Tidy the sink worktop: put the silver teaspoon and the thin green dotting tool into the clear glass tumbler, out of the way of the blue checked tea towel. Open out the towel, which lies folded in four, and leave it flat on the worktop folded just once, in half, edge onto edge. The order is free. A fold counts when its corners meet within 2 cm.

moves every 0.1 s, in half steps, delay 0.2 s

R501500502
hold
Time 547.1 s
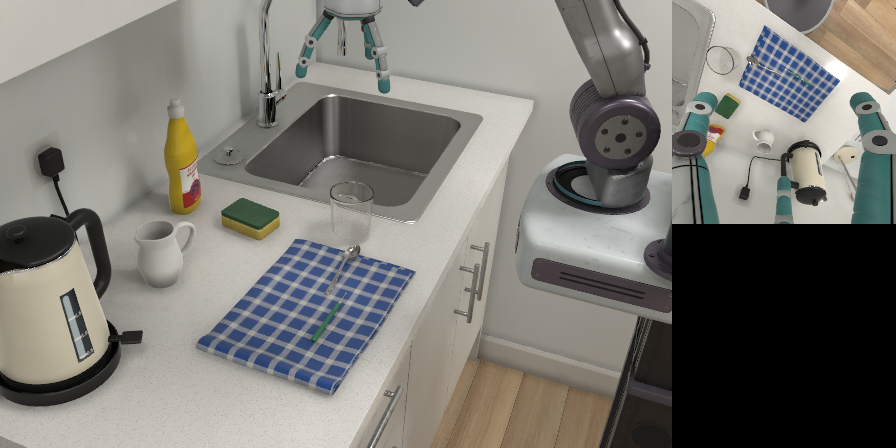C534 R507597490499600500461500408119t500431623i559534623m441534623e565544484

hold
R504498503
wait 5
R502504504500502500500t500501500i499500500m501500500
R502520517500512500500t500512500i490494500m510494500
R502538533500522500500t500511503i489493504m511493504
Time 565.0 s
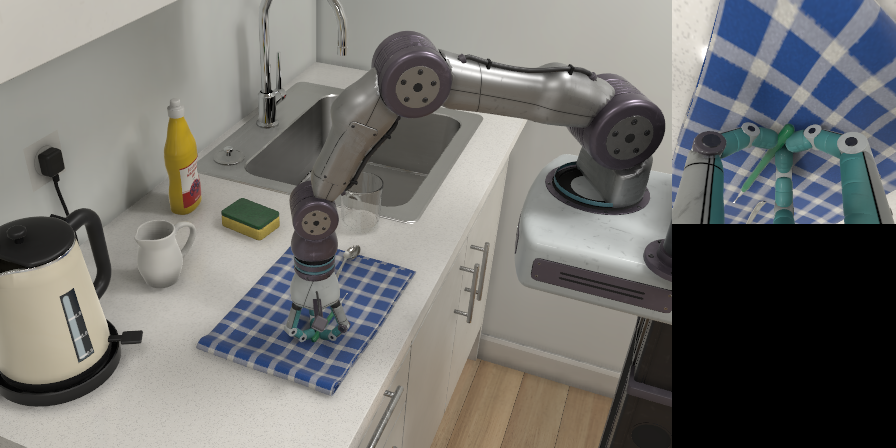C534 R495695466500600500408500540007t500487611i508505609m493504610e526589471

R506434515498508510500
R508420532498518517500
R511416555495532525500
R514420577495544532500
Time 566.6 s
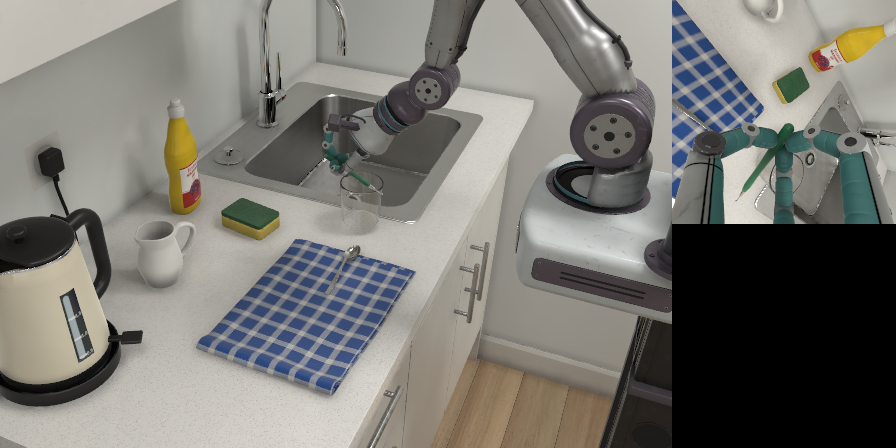C534 R501648524432566532518474595006t500487611i507504609m494504610e553554501

R514496602494544544500
R514496599494540544500
R513498584497532538500
R511500562498522530500
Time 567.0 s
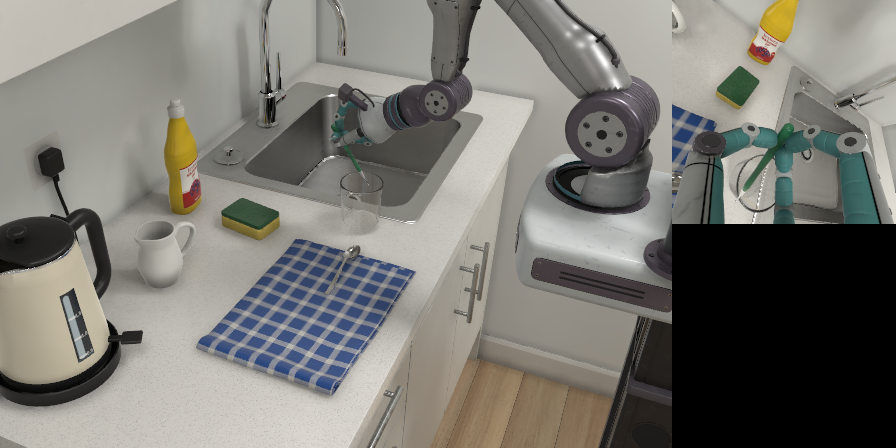C534 R503646543427549548550489586006t500487611i507504609m494504610e551560510

R507500535500512516500
hold
hold
hold
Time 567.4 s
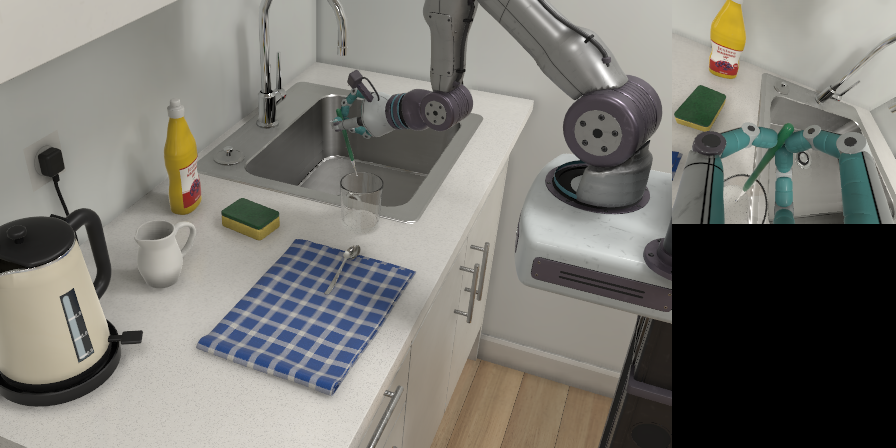C534 R504646553427537558562500578006t500487611i507504609m494504610e550567518

hold
hold
R502502504
hold
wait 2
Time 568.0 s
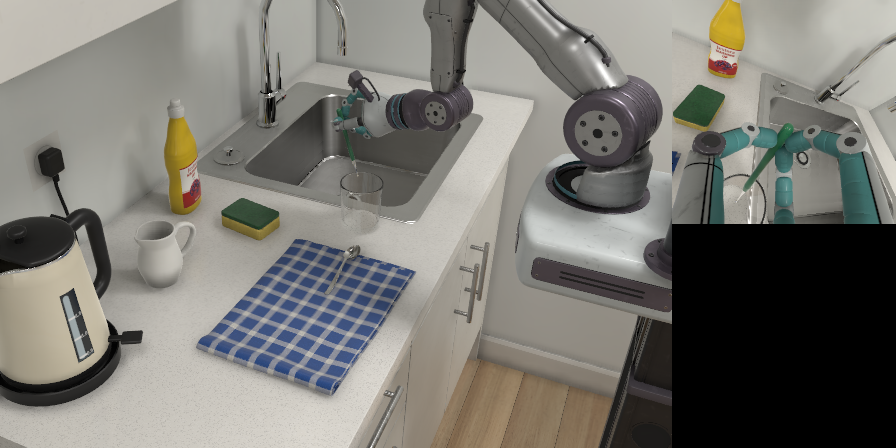C534 R504646554427537558562499578006t500487611i507504609m494504610e550567518

R501522497499500503500
R502546495
R502564495
R503570496
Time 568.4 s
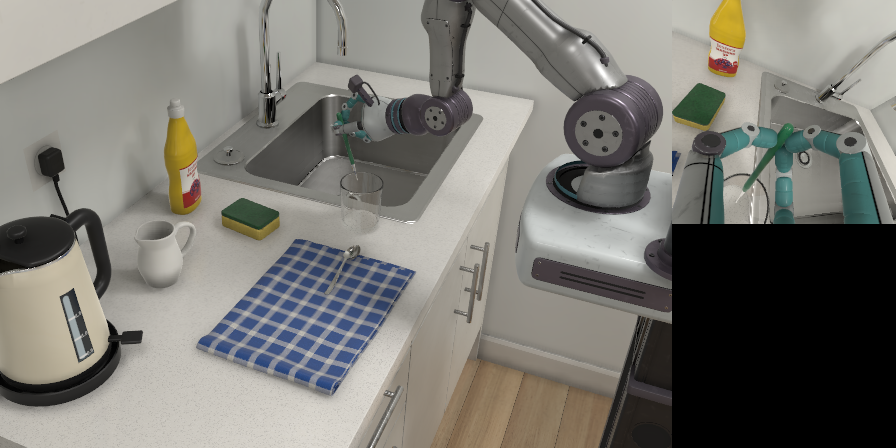C534 R504649553427536558562500578006t500487611i507504609m494504610e549569519

R503566496
R503558496500498500500
R503546496
R503532496
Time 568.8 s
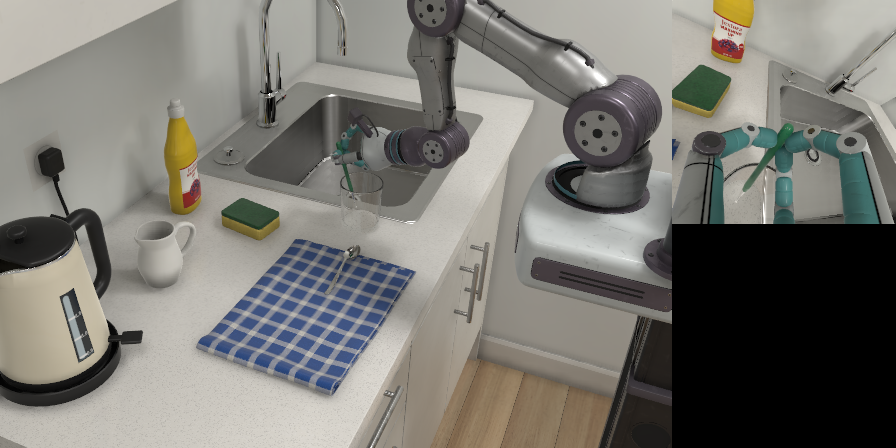C534 R504663552427536557562500579006t500487611i507504609m494504610e543583523

R502516499
hold
hold
hold
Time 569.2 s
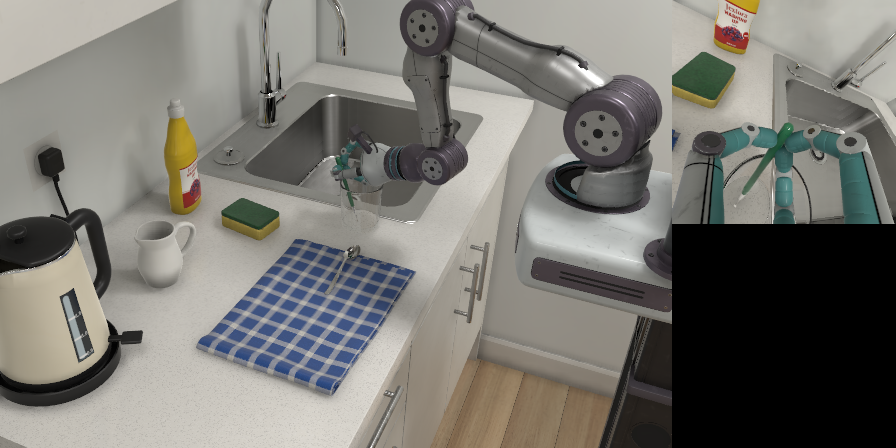C534 R504669552426536557561500579006t500487611i507504609m494504609e540591525

Rt500507496i496498497m504498496
Rt500502498i501501500m499501499
Rt500497499i507504501m492504501
Rt500495500i509505502m490506502
Rt500495500i509505502m490506502
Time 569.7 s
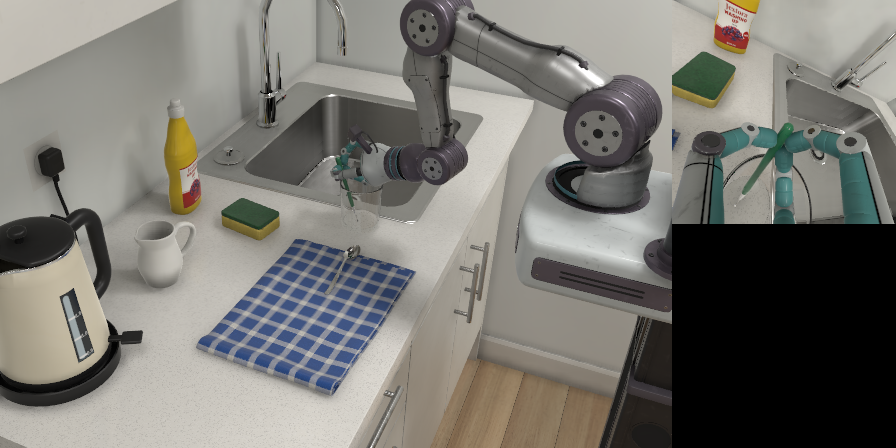C534 R504669552426536557561500579008t500486611i508505609m493504609e540591525

Ri505503501m495503501
Rt500499500i502501500
hold
Ri499500500
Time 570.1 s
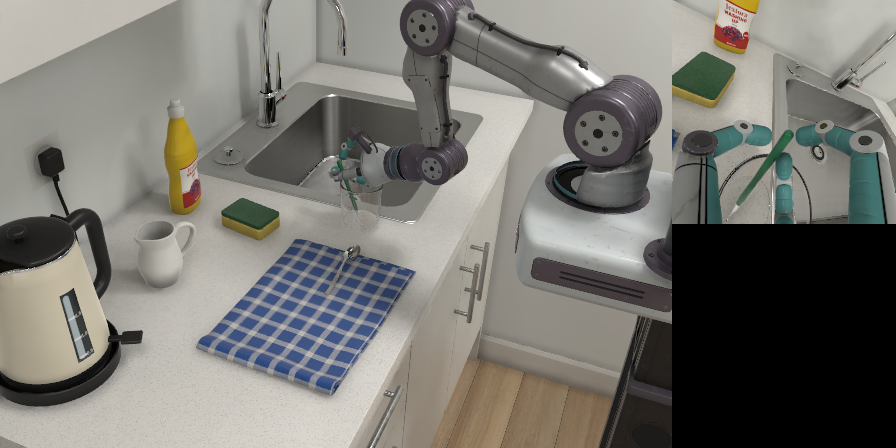C534 R504669552426536557561500579025t500481611i517510611m483510611e540591525

hold
R505488497499500498500
R511470494494500494500
R513452486492498484500
R516442471489492472500
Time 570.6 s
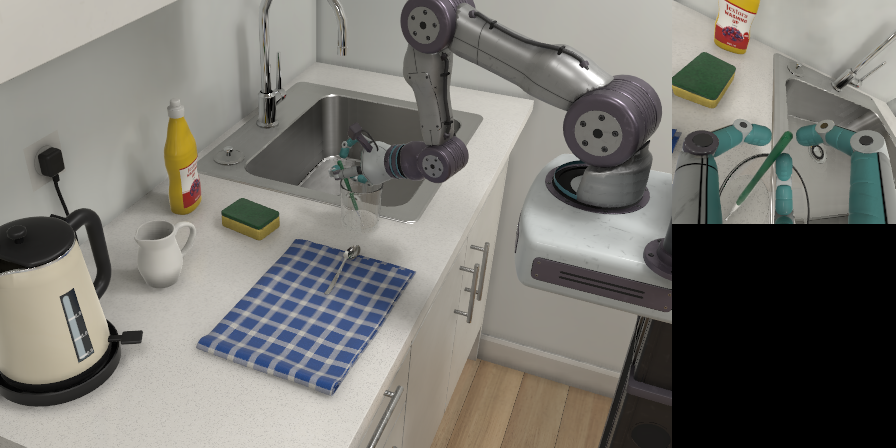C534 R505668551427538557561500579025t500481611i516509611m483510611e541590524

R512454455494480460500
R505482441502468453500
R495506435508458451500
R489516433509454452500
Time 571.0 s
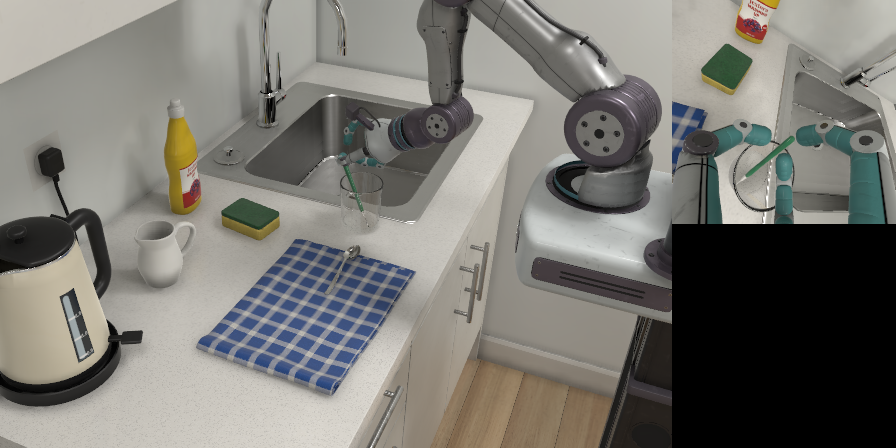C534 R507658544433556548552490585025t500481611i516509611m483510611e546571518

R487518434507452453500
R489518433508450455500
R489518433507448458500
R489518433505446459500
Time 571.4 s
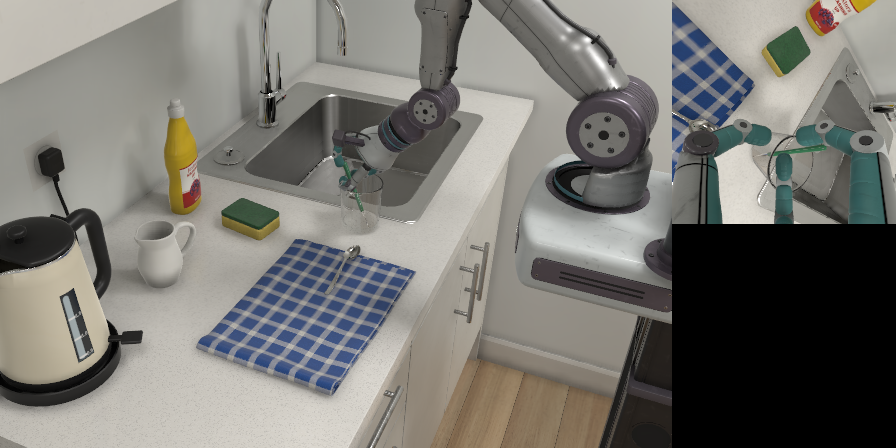C534 R505663528444577530509470595025t500481611i516509611m483510611e547562507

R489520433505446459500
R488522436504444461500
R489526438503444462500
R489532440503444462500
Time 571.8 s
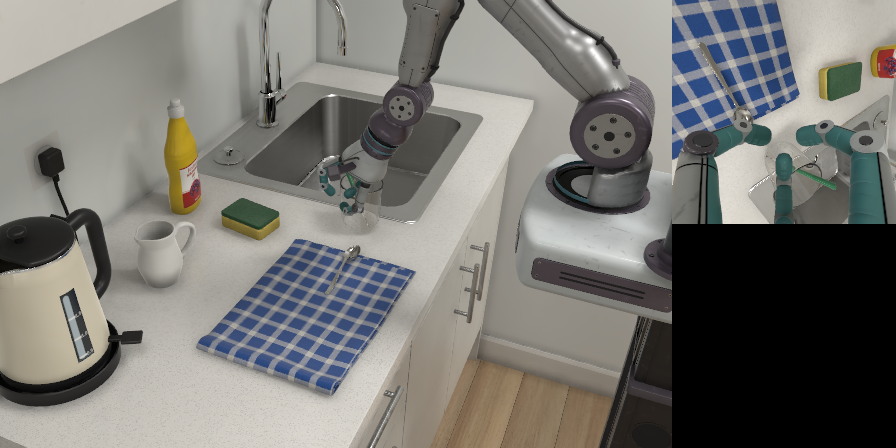C534 R504667516458589516468469590025t500481611i516509611m483510611e546561501

R489538445502444465500
R491544450500444466500
R493552456498446467500
R493560461496448468500
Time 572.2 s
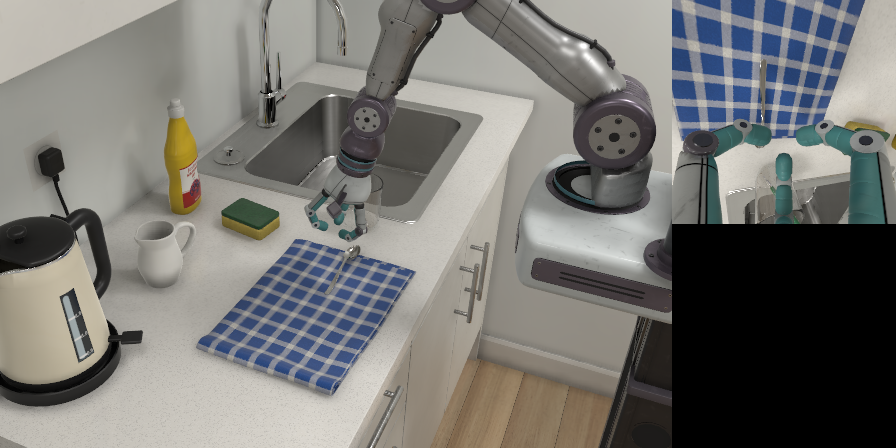C534 R502675504479598505428481567025t500481611i516509611m483510611e540566496

R496562471497458474500
R499556485497476486500
R500540496
R502518499500498500500
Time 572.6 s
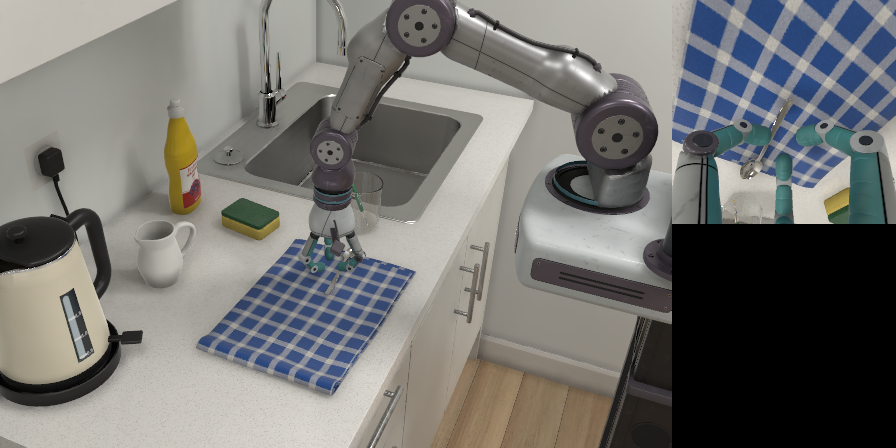C534 R500688496499600500408499539025t500481611i516509611m483510611e531579492

hold
hold
hold
hold
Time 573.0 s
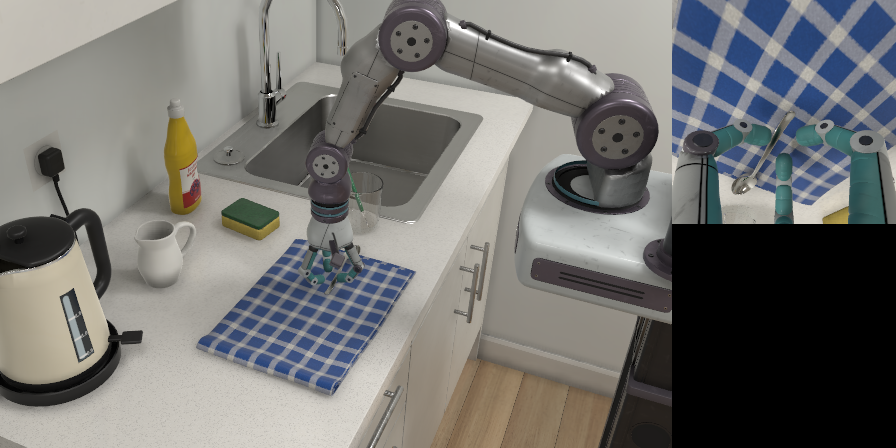C534 R500691496500600500407500537025t500481611i516509611m483510611e529584492

hold
R503496501
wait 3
R505514509
R507528517500498500500
R505530513
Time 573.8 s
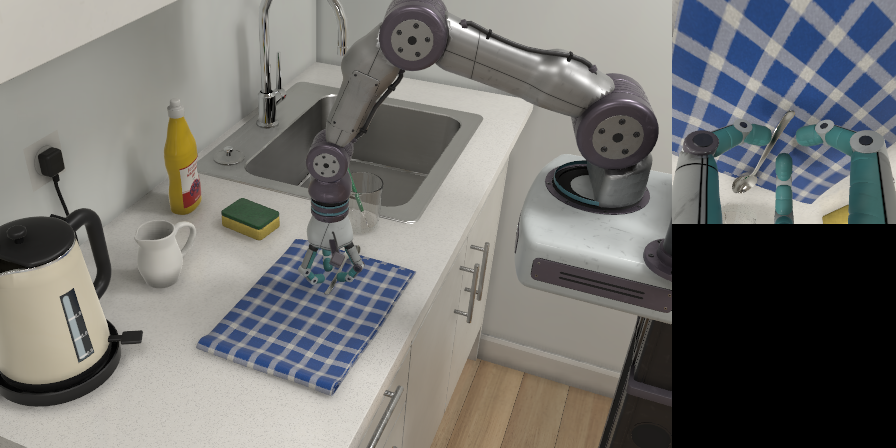C534 R500691496500600500407500537025t500481611i516509611m483510611e528585492

R503524505
R503512501
hold
Ri500500501
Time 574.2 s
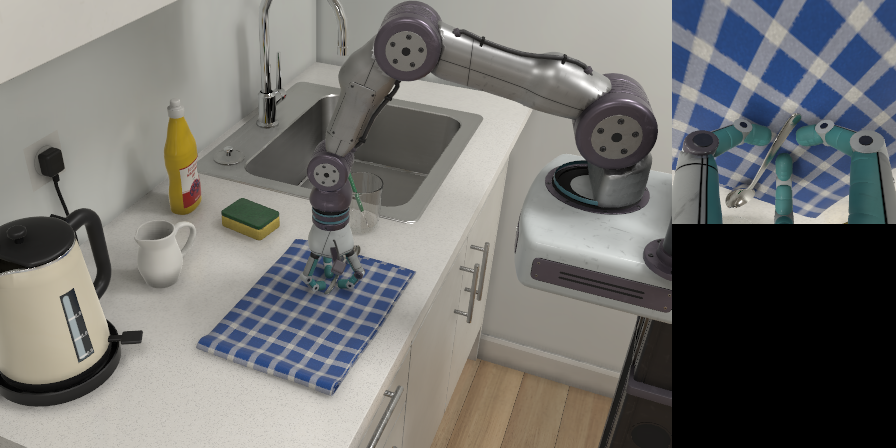C534 R501697498500600500407500536025t500481611i516509611m483510611e527589494

Rm500500501
Rt500505501i496498501m504498501
hold
R503502501i496498500m504497500
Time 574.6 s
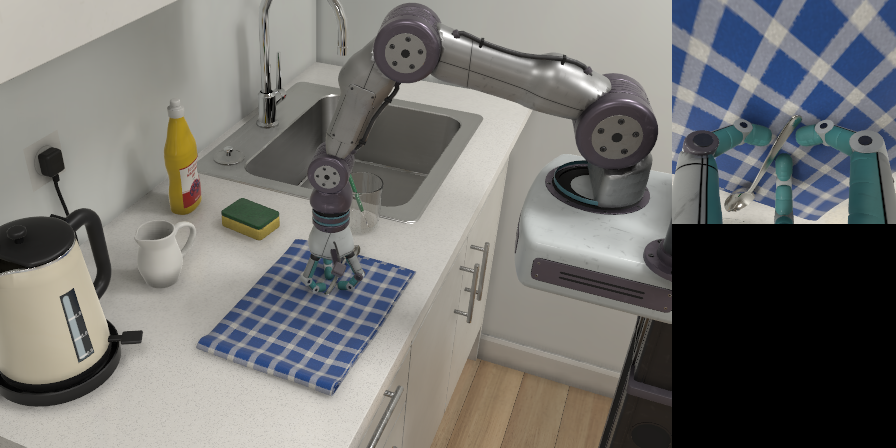C534 R501697498500600500407500536024t500481611i516509611m483510611e527589494

R503502501t500504500i495497500m505497500
R503500501t500504500m505497500
Rt500504500i496497500m505497500
Rt500499500i495497500m501500500
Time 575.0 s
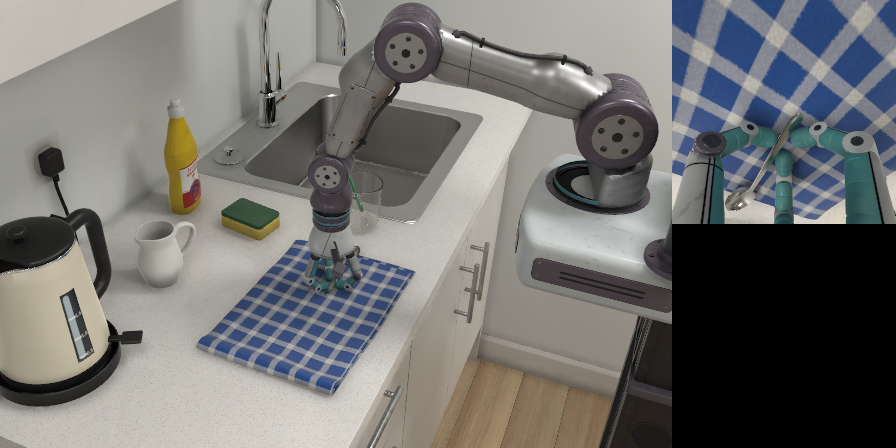C534 R501697498500600500407500536012t500487612i511506611m488507612e527589494

Rt500499499m500500499
Ri495497499
Ri495497499
Ri495497499
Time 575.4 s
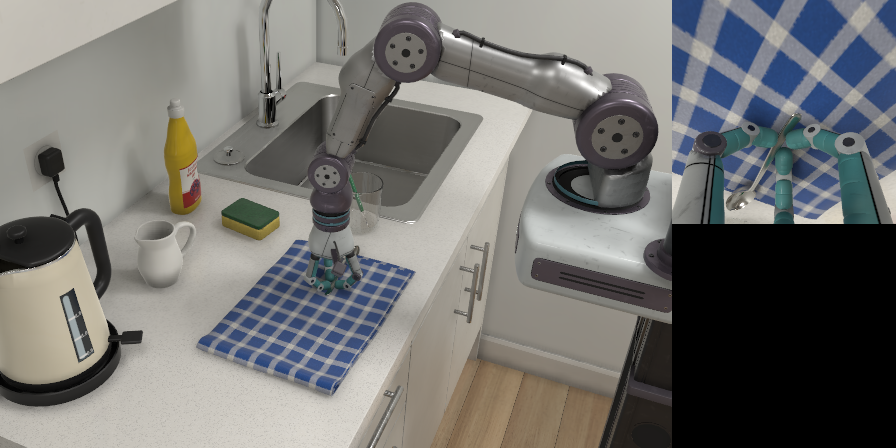C534 R501697498500600500407500536010t500486611i508504612m489506611e527589494

Ri495497499
Ri495497499
R503500501i494497501
Ri494496501
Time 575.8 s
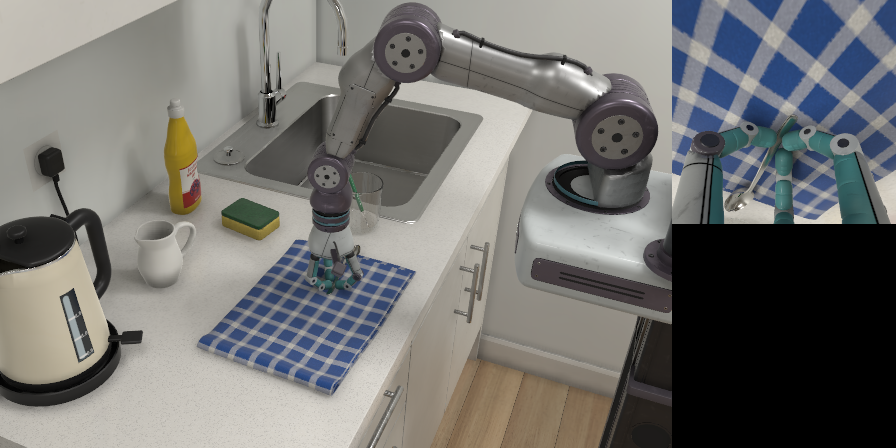C534 R501697498500600500407500536008t500486611i505503612m489506611e527589494

Rt500504498i496498496m503498498
R504502503t500507497i494497493m506497497
Rt500507496m506496496
Rt500506497i495497495m503498498
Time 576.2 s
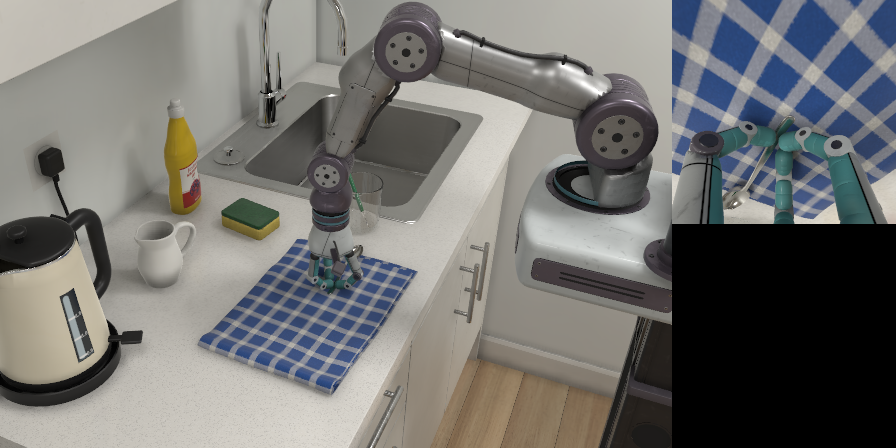C534 R501697498500600500407500536006t500485612i502501613m490505610e527588494

hold
hold
R503488501
R503476501
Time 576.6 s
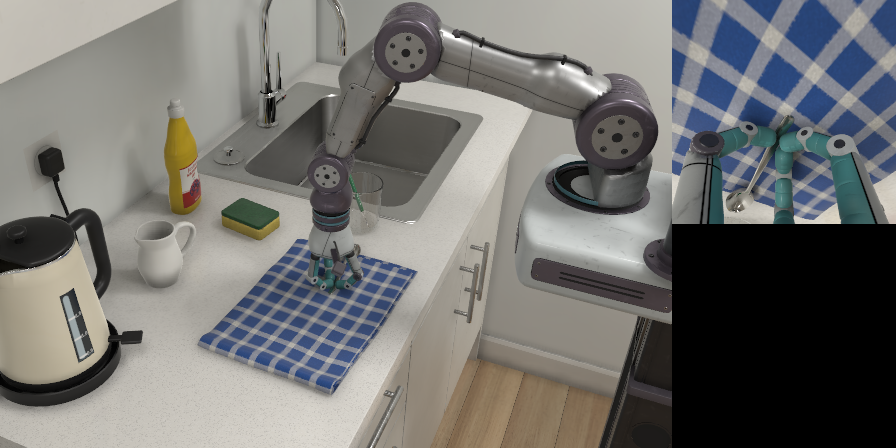C534 R501697498500600500407500536005t500485612i503502612m493504609e527588494

R503460501500498504500
R504446503501502506500
R505426513503514514500
R508412528503526523500
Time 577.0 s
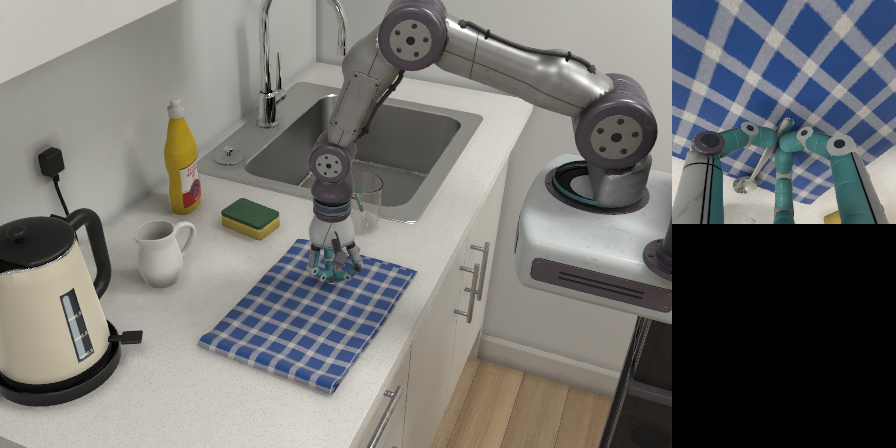C534 R501691498498600500407498536004t500486612i503502612m493504609e529584493

R510412544504540529500
R511420555502550533500
R511426560501554536500
R512430561500554538500
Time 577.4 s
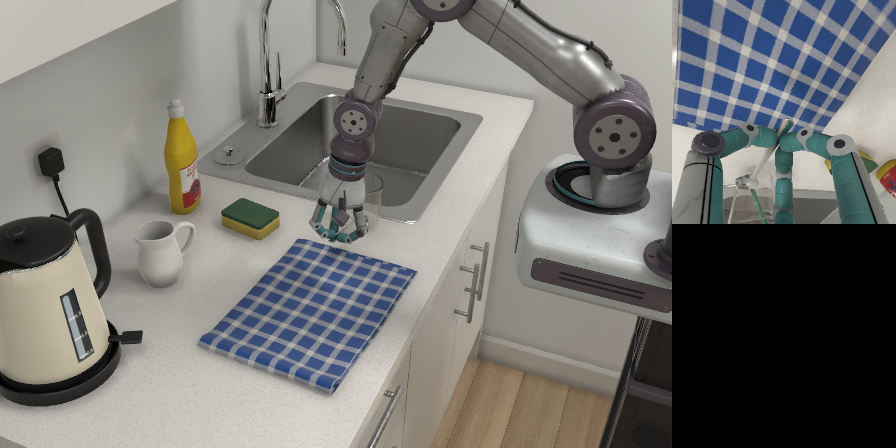C534 R502671506478597506423479560004t500486612i503502612m493504609e541565496

R513438563498554539500
R513444566496556539500
R513452566496554539500
R512460569494554540500
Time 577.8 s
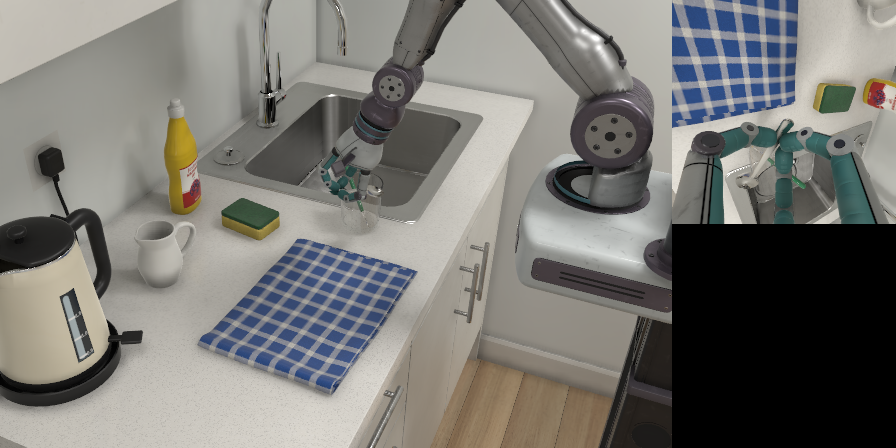C534 R503659517459590516455464582004t500486612i503502612m493504609e549557499

R512468569491554539500
R512474569489552540500
R511480571489550540500
R513486570488550541500
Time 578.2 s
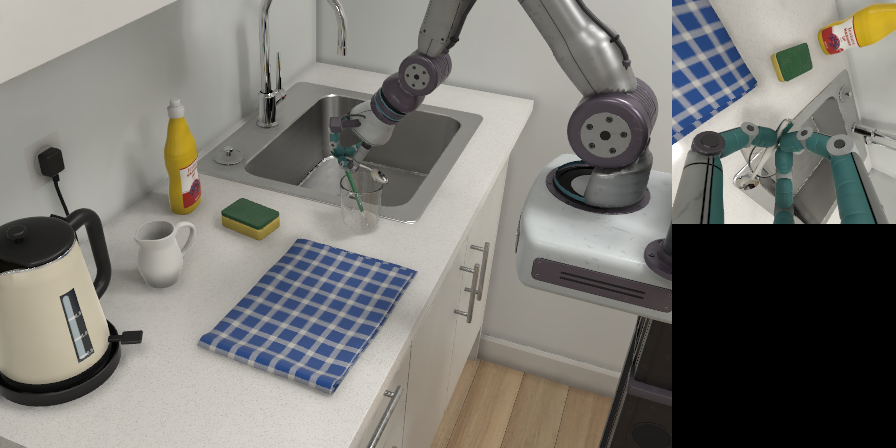C534 R504650532443575532507465593004t500486612i503502612m493504609e556553504

R513490570487550543500
R511492571486548546500
R512494569487542543500
R511494560489536538500
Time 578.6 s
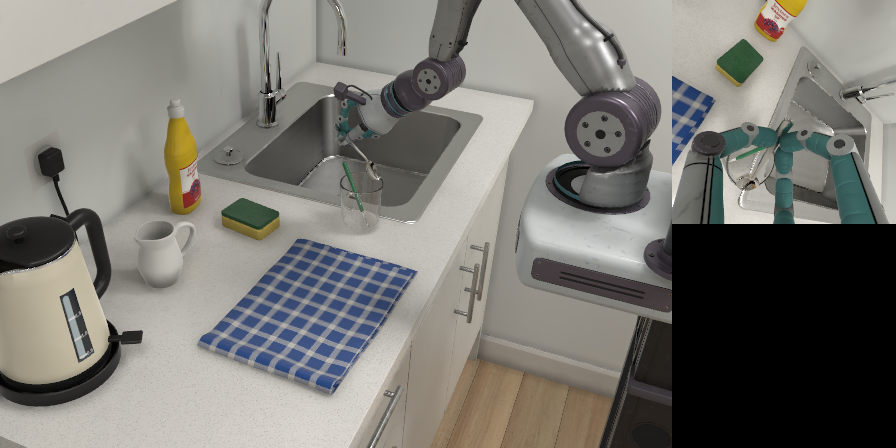C534 R505647545436562545544481588004t500486612i503502612m493504609e556556509

R509496538493522524500
hold
hold
R503500501
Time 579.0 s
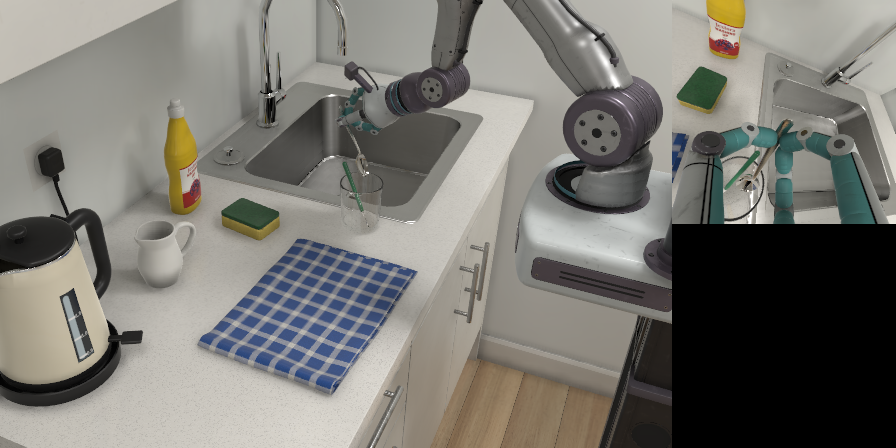C534 R507646555434551555564500577004t500486612i503502612m493504609e555560515

hold
hold
R503522505496502497500
R504546507493502495500
R506562506495502496500
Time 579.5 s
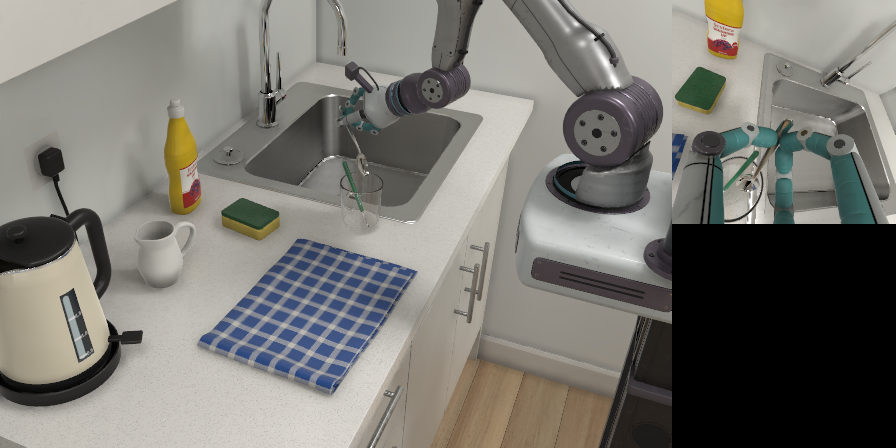C534 R507648556435552555564500577004t500486612i503502612m493504609e554562516

R506568503
R505566502
R505558502
R507546501
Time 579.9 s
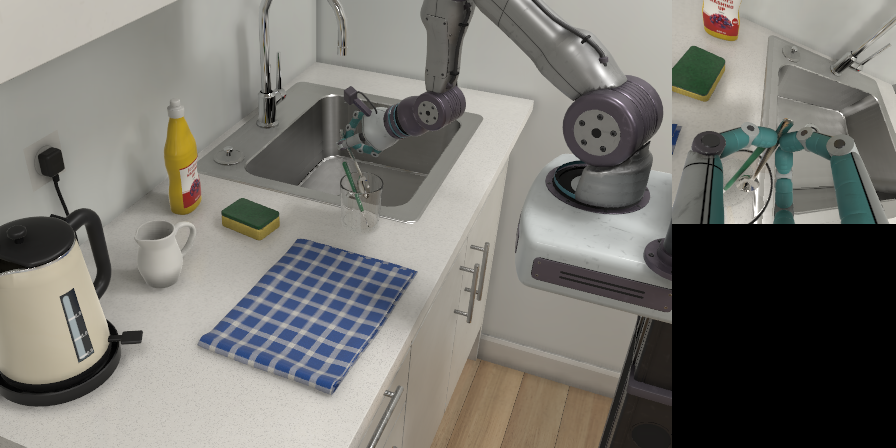C534 R507660556436555554565500576004t500486612i503502612m493504609e550570521

R507532501
R504516500
hold
R501500502498500501500
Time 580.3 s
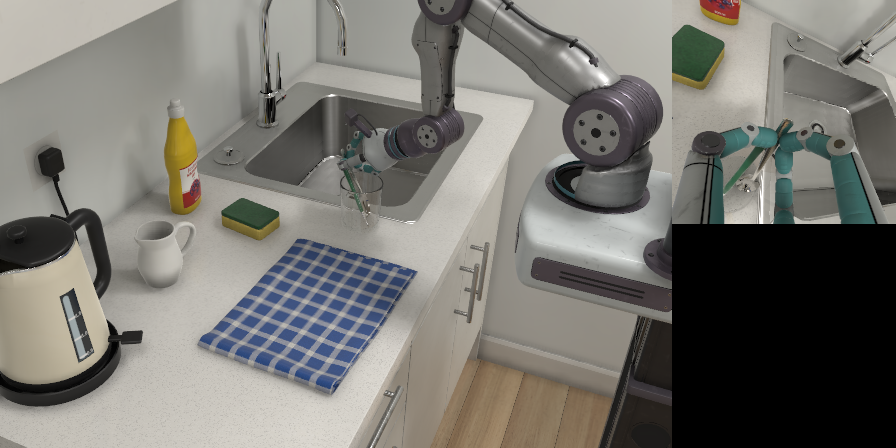C534 R508669556436554555565500576004t500486612i503502612m493504609e546579525

hold
R501500502500500500500
Rm502499499
Rt500502498i500500497m499501500
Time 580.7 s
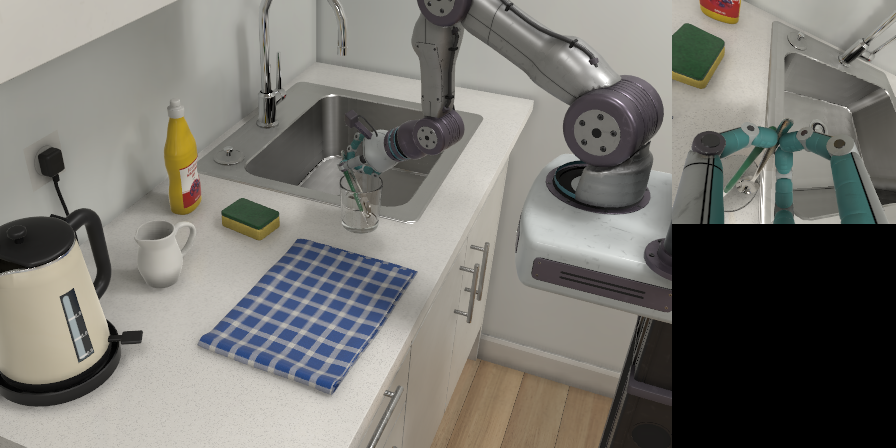C534 R508669556437555555565500576004t500486612i503502612m493504609e546580525

Rt500496499i509505499m493504501
Rt500492500i515509500m489506502
Rt500492501i515508501m489506502
Rt500494501m490506502
R503502501m491505502
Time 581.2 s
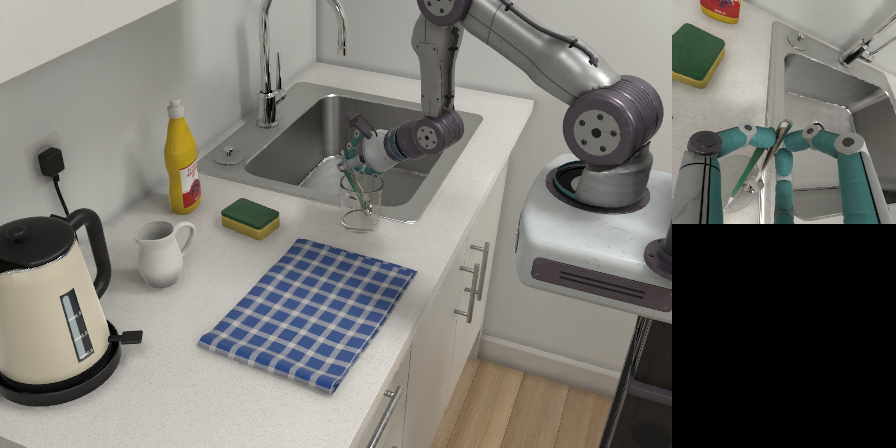C534 R508669556437555555565500576018t500481611i512507611m488507610e546580525

Rt500499500m491505502
Rt500501500
hold
hold
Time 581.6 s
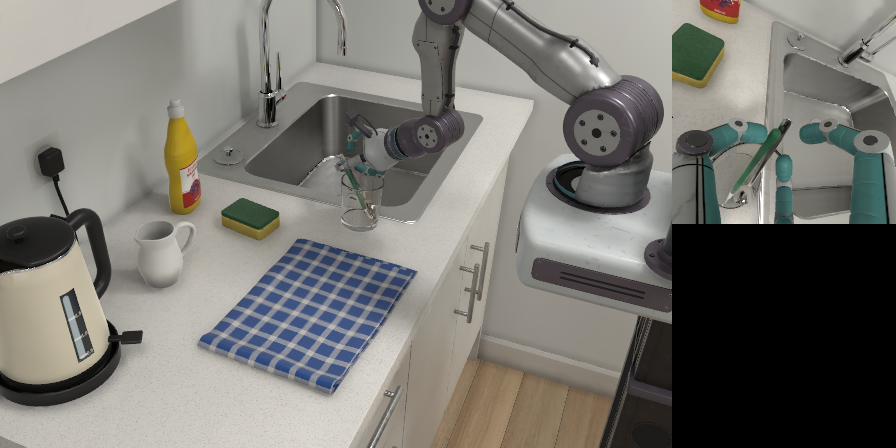C534 R508668556437555555565499576031t500477612i519511611m482511611e546579525

hold
R500500500
R503486496496500497500m498501501
R507468492492500493500m499500501
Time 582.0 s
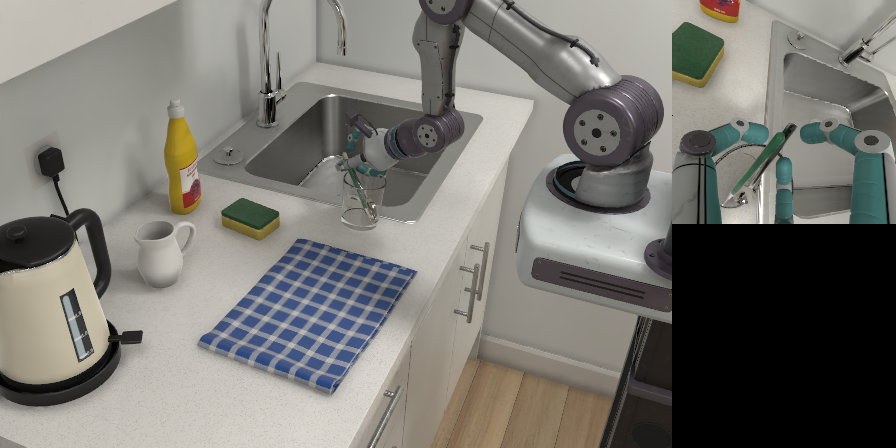C534 R508668557437555555565499576032t500478612i519511611m479512611e546579525

R511448487490500490500m501500501
R514438479485498485500m503498500
R506438456482492478500m504498499
R496444434478486476500
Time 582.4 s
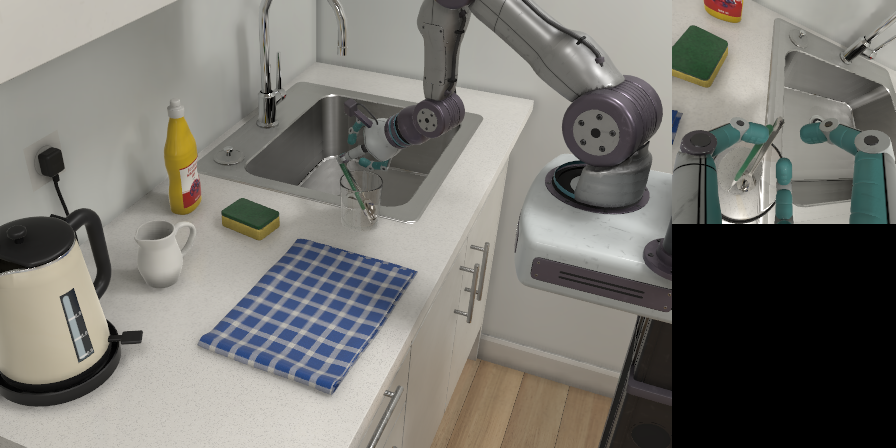C534 R509663555440561552565500576033t500478612i519511611m477513612e550571521

R486452414478480471500
R479462405477478469500
R477470401474478464500
R476478400472478461500
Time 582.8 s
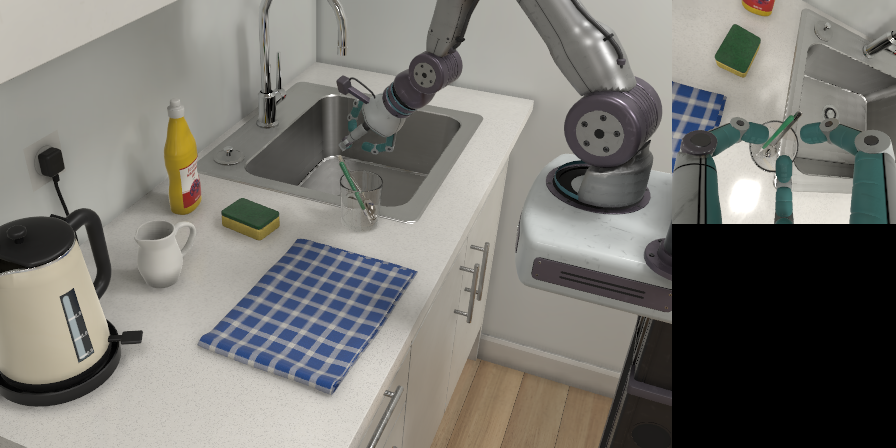C534 R509651542448577537558500582031t500478612i519511611m481511611e558554509

R476494404471482454500
R476508413470488448500
R479518427474492448500
R484522445480496454500
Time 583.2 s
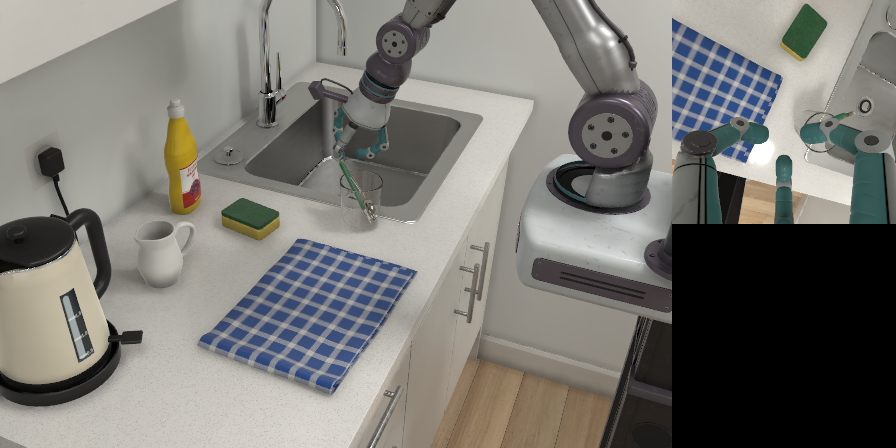C534 R505648520473596512545502589031t500478612i519511611m481511611e555552498

R492516468488498470500
hold
hold
R504500503
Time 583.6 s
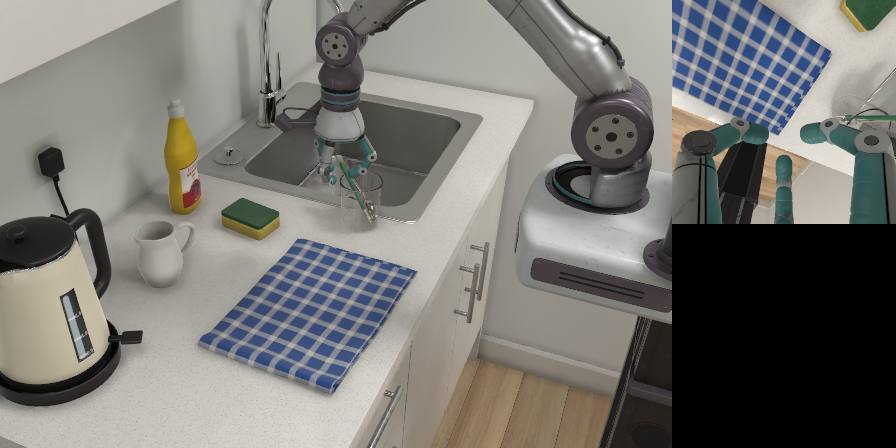C534 R503652509501600500542500591031t500478612i519511611m481511611e546559497

hold
Rt500494505i504502505m495503505
Rt500482511i517510512m483510512
Rt500464512i527516512m473516512
